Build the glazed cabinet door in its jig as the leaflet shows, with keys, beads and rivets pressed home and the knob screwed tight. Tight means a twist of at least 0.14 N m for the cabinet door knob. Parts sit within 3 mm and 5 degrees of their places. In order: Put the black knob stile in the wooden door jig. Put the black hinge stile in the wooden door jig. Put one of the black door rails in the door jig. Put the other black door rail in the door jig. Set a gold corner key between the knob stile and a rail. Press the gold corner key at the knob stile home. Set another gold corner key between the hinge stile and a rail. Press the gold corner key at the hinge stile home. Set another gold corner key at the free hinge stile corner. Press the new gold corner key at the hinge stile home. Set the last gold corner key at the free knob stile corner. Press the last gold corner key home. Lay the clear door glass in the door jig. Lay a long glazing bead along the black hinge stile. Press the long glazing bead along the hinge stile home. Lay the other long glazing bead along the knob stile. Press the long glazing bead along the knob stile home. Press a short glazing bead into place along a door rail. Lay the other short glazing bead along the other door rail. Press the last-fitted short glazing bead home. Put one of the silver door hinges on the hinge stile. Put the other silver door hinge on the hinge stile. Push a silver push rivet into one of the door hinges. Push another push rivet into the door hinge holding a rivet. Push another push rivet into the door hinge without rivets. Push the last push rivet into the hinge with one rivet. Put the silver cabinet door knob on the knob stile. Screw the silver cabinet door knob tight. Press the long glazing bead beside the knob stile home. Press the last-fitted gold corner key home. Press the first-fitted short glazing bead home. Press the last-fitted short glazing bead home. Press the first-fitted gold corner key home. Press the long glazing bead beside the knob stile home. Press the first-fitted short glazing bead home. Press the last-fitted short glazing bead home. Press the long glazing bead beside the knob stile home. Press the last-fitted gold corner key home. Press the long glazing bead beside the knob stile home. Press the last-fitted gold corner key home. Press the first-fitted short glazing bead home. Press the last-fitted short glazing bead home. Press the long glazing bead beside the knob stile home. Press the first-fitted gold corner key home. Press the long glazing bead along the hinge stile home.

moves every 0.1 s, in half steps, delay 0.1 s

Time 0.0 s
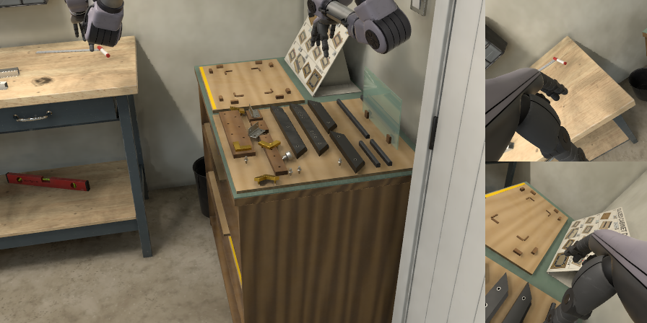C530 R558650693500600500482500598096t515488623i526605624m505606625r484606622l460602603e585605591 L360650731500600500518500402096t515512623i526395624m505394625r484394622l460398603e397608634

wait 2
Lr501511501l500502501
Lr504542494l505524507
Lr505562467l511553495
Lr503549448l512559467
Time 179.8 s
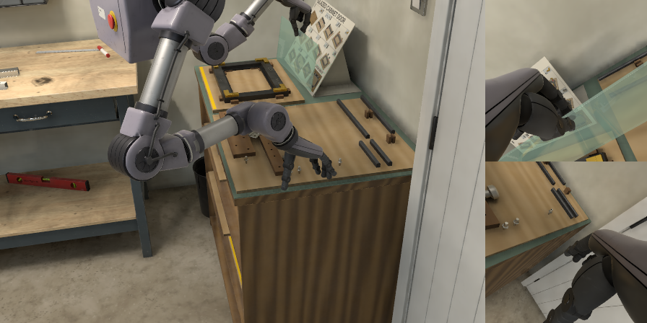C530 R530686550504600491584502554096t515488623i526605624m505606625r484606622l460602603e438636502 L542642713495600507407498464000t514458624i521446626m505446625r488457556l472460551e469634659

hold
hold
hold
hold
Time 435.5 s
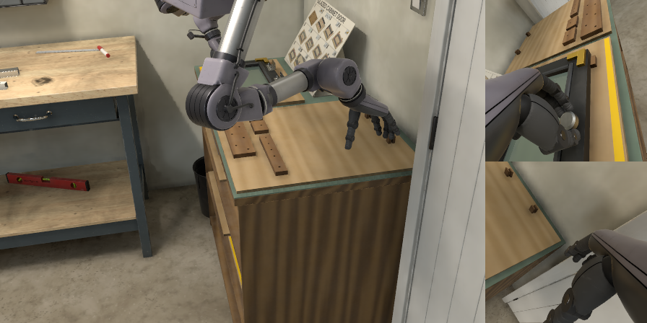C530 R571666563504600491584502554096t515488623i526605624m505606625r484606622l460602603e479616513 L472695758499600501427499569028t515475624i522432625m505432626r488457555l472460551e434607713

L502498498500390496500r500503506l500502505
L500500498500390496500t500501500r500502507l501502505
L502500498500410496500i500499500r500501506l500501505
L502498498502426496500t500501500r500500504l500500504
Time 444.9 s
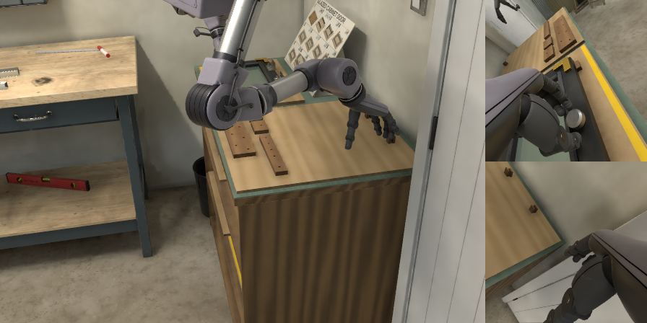C530 R571666563504600491584502554096t515488623i526605624m505606625r484606622l460602603e479616513 L474694758503600501466500594036t515479624i523428626m505429626r489460566l473462559e447609715

L485502494t500499500
hold
hold
hold
L500500502498464500500
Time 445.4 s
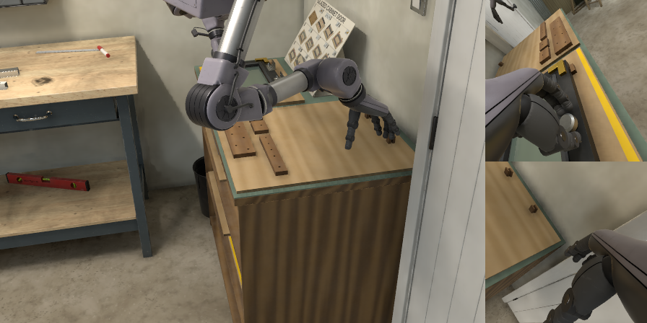C530 R571666563504600491584502554096t515488623i526605624m505606625r484606622l460602603e479616513 L471694758501600502467499594034t515478624i523428626m505429626r489460566l473462559e444609714

L500500500498430500500
L496500500500414498500
L500500498500412496500t500498500i500502500m500502500
L502500500500410496500t500495500i499506500m500506500
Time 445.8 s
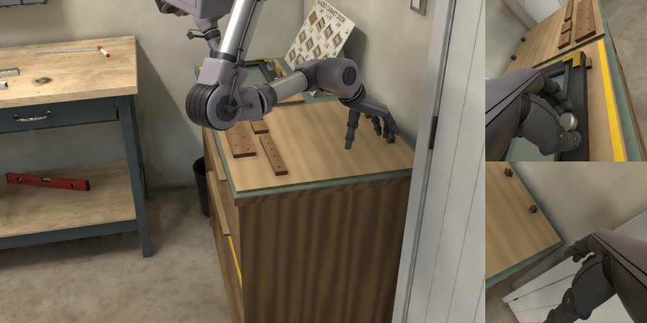C530 R571666563504600491584502554096t515488623i526605624m505606625r484606622l460602603e479616513 L471695758500600502434499575034t515478624i523428626m505429626r489460566l473462559e432607713

L502498500500416498500t500495500
L500498500500444498500t500495500i499506500m500506500
L500498498500478496500t500498500i500502500m500501500
Lt500496499i500503499m500503498
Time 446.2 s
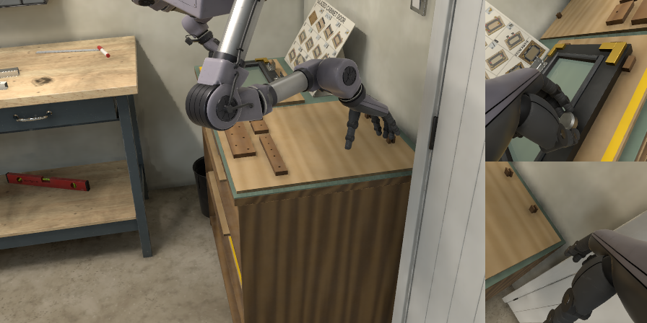C530 R571666563504600491584502554096t515488623i526605624m505606625r484606622l460602603e479616513 L471694758500600501405499531024t515473625i522434626m505433626r489460566l473462559e416600710

Lt501491497i500504498m500505497r500500497l500500498
Lm500505498
Li500505499m500506498r500500497l500500497
L500500502500506500500t501490498i500506499m500507498r500500497
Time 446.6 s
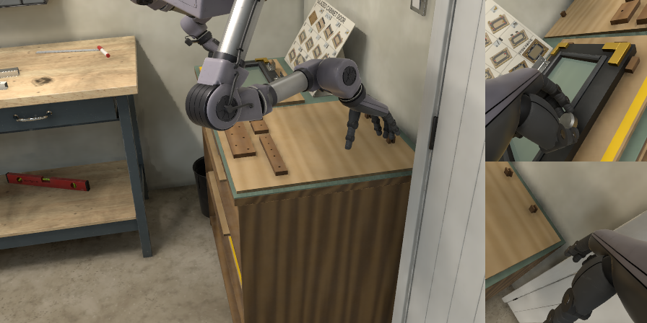C530 R571666563504600491584502554096t515488623i526605624m505606625r484606622l460602603e479616513 L471695757501600501404501529022t515471624i522435625m505434625r489460563l473462558e415599710

L500500502500542502500t501485496i499508498m500509497l500500498
L498500502502584502500t501484496r500500497l500500498
L498500500502608502500t501482494i499510497m500510496r500499497l500500498
L498500498500612502500t498481493i499512496m500510496l500499498
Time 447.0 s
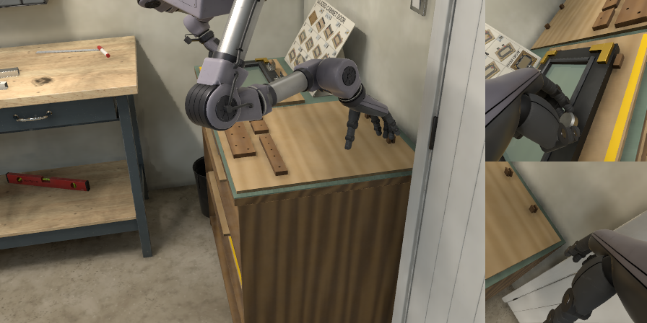C530 R571666563504600491584502554096t515488623i526605624m505606625r484606622l460602603e479616513 L471695758501600502416500554020t518470624i522435625m505435625r489460560l473462555e423603712

L498500500500612504500t497479492i499512496m500512495r500499498l500499498
L502498502500614504500t496481493m500513495r500499498l500499498
L506498503500616504500t495482494i500506499m500514495
L510498503500606504500t495484494i500502500m500515494r500499499l500499499
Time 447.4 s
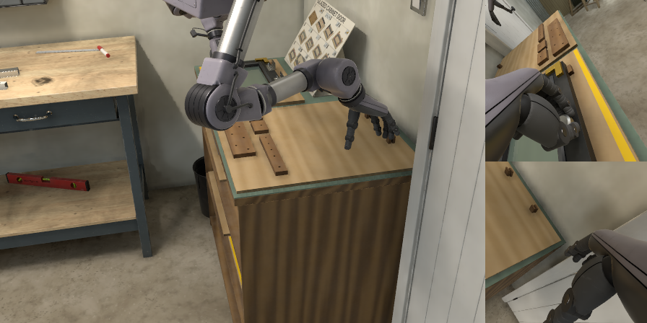C530 R571666563504599491584502554096t515488623i526605624m505606625r484606622l460602603e479616513 L469695757502600502479499598012t519466622i521443623m505435625r488458557l473461552e446610714

L512498499500568502500
L514500496500528502500t498484494i500504499m500513495l500499499
hold
Lt497484494i500504499
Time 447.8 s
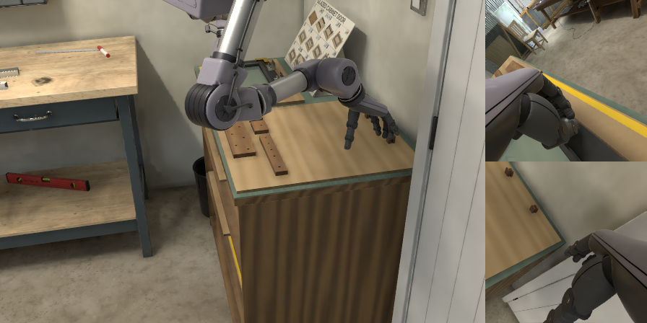C530 R571666563504600491584502554096t515488623i526605624m505606625r484606622l460602603e479616513 L469694758500600501528499596005t520462622i521446623m505438625r488457556l472460551e457613712

L504500500t497484494i500503499m500513495
Lt497483494i500504499
Lm500514495
Li500505498
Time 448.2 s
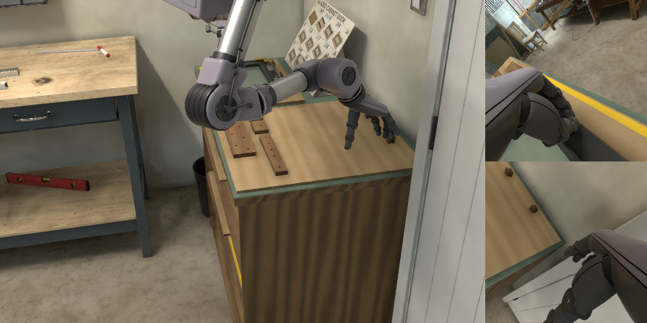C530 R571666563504600491584502554096t515488623i526605624m505606625r484606622l460602603e479616513 L469694758500600501528499596000t521459622i521447623m505439625r488457556l472460551e458613712

Lt497485494i500506498m500514495
L502500500500500500500
Lm500514494
Lt497486493i499508497
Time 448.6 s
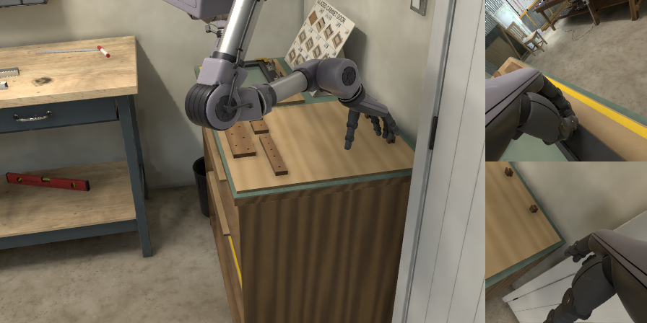C530 R571666563504600491584502554096t515488623i526605624m505606625r484606622l460602603e479616513 L469694758500600500529500596000t521457622i521446624m505441625r488457556l472460551e457613712

hold
Lt498486494
Lt498489495i499507497m500510495l500500501
Lt497501499i500498499m500501498r500501504l500501503
Lt495516503i501488501m500491500r500502508l500501505
Lt495522504i501484502m500487501r500500507l501502507
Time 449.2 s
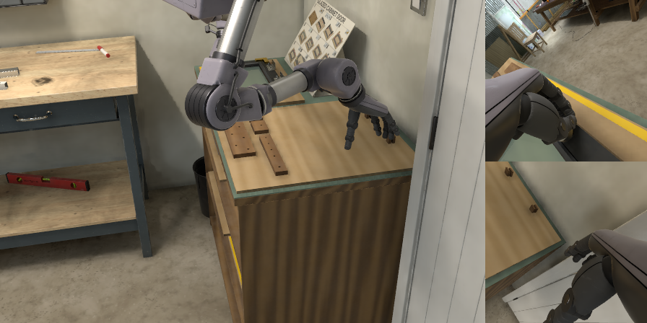C530 R571666563504600491584502554096t515488623i526605624m505606625r484606622l460602603e479616513 L468695757499600500529500596000t520456621i521445624m505442625r488458557l472460552e457613712

Lt495524504m500487501r500501505l500502506
Lt494521502m500494500r500501503
Lt497509500i500498500
Lt500499500
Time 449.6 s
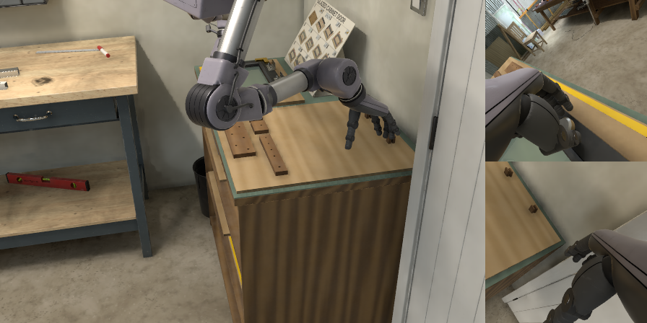C530 R571666563504600491584502554096t515488623i526605624m505606625r484606622l460602603e479616513 L469694758500600500529500596033t516477625i523430626m505429625r489459565l473462559e458613712

Lt501496500
Lt501496500
L502500500502482498500
L508500499502444498500
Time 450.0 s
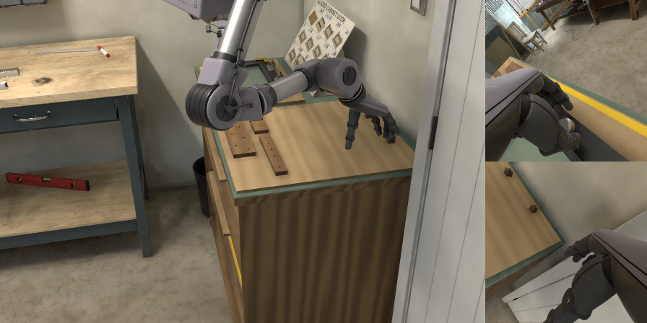C530 R571666563504600491584502554096t515488623i526605624m505606625r484606622l460602603e479616513 L469694758500600501528499596036t515479625i523429626m505428625r489460566l473463560e458613712

L508500499500412498500
L506500499500396498500
L502500500500396498500
L500500498498396496500
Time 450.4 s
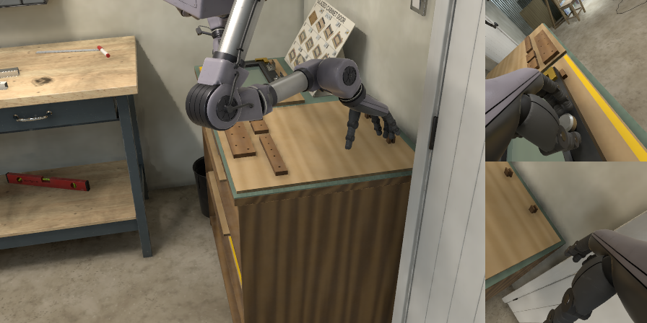C530 R571666563504600491584502554096t515488623i526605624m505606625r484606622l460602603e479616513 L471695758500600502477498597035t515478625i523428626m505428625r489460566l473463560e447610714

L502498500499396494500
L502498500500394496500
L500498500500394496500
L500500500500396496500
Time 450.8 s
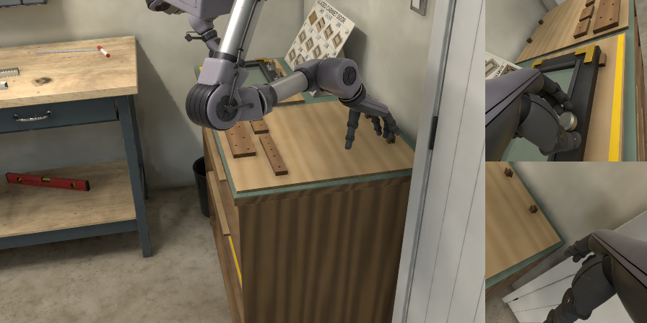C530 R571666563504600491584502554096t515488623i526605624m505606625r484606622l460602603e479616513 L471695758499600502418498557035t515478625i523428626m505428625r489460566l473463560e424604712

L500500498500404496500
L502500498500418496500
L502500500502432496500
L502500500502438498500t500498500i500503500m500501501
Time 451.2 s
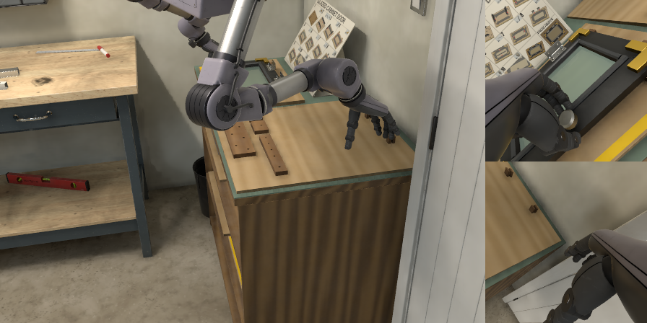C530 R571666563504600491584502554096t515488623i526605624m505606625r484606622l460602603e479616513 L471695758499600501400499494035t515478625i523428626m505428625r489460566l473463560e409596708

L502500498502440498500t500494500i499506500m500504501
L502498498502442496500i499506500m500505500
L502500500502442496500t500495500i500501500m500506500
L502500500502452498500t500498499i500503499m500502499
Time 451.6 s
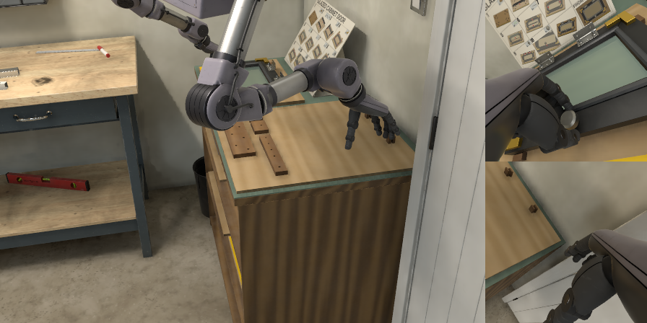C530 R571666563504600491584502554096t515488623i526605624m505606625r484606622l460602603e479616513 L471694758500600501412500453027t515473625i522432626m505432626r489460566l473463560e403599699

Lt501495498i500506498m500502498r500500499l500500499
L500500500502492500500t501491497i499508498m500504498r500500497l500500497
Lt501491498
Lt501493499i500505499m500503500r500500497l500500497
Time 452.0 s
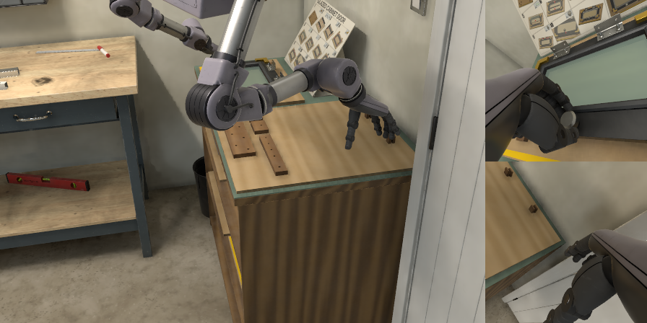C530 R571666563504600491584502554096t515488623i526605624m505606625r484606622l460602603e479616513 L472694758501600501424501435023t515471624i522433625m505434624r489460565l473463558e403604694

Lr500500497l500500498
Lm500502499l500500498
L498500500500510500500t501489497i499507498m500504498r500500497l500500498
L498502500500532500500t501486496i499509498m500506498l500499498
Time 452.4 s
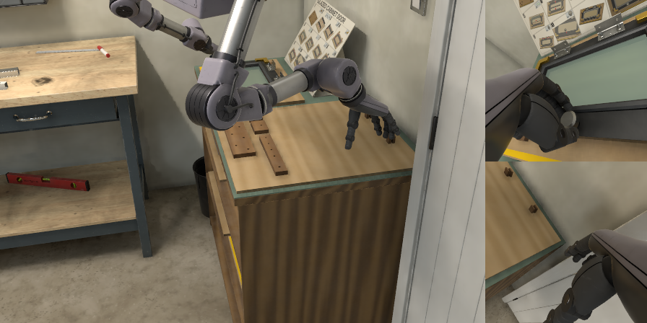C530 R571666563504600491584502554096t515488623i526605624m505606625r484606622l460602603e479616513 L472694758501600501424502435022t515471624i522433625m505435625r489460561l473463555e403604693

L498502500500550502500t501486496m500506498r500499497l500499498
L498500500500556502500t501484495i499512497m500507498l500499498
L498500498498560502500t500482494i499513496m500507497r500499498
L500500496498562502500t499480493i499515496m500508497r500499499l500499499
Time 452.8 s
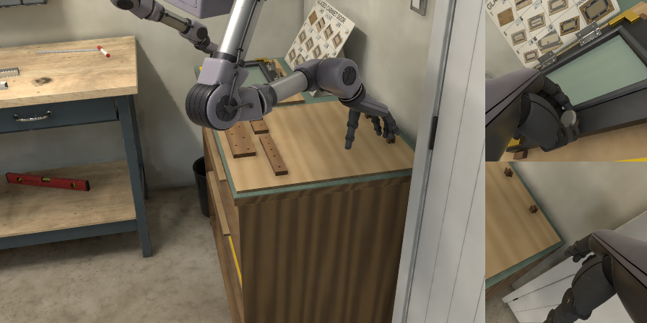C530 R571666563504600491584502554096t515488623i526605624m505606625r484606622l460602603e479616513 L471695758501600502411501455020t516469624i522433626m505436624r488459558l473462553e404598701

L500500498500490500500t498479493i499516495m500508497r500499499
Lt500480493i499517495r500498499l500499499
Lm500506498l500499499
hold
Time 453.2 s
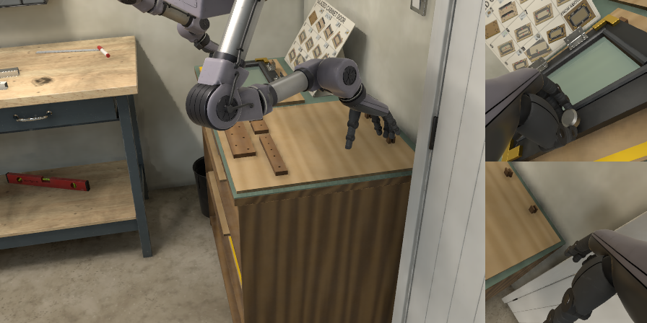C530 R571666563504600491584502554096t515488623i526605624m505606625r484606622l460602603e479616513 L471695759500600502405500468019t513468623i522432626m505437624r488457556l472461551e405597703

hold
L498502498500524500500t505477492i499517495m500509497
L498502498500548502500t506475490i499518494m500510496
L500502498500560502500i498519494
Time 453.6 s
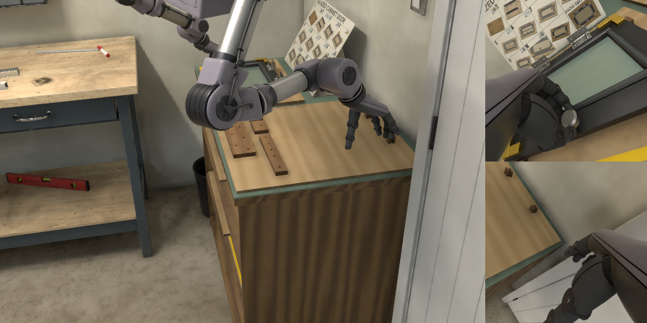C530 R571666563504600491584502554096t515488623i526605624m505606625r484606622l460602603e479616513 L471695758500600502405501470019t513468623i522433626m505437624r488457556l472460551e405596704

L500502496500550500500t503475490
L501500494498526500500t500475490i498521493m500507497
Lt498475490
L499502492498502500500
